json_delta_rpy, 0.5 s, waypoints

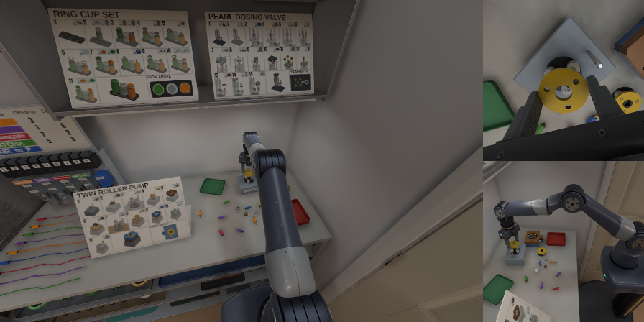R 711 -55 132, -1 0 -100, -39 -92 0, 58. Base. Camera 27 136 774, 77 -16 -62, -20 -98 0

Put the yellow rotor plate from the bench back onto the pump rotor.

{"arm": {"position": {"x": 0.0, "y": -0.5, "z": -12.2}, "grip": 0.44}, "base": {"forward": 0.0, "left": -0.1, "turn_left": 0.0}}
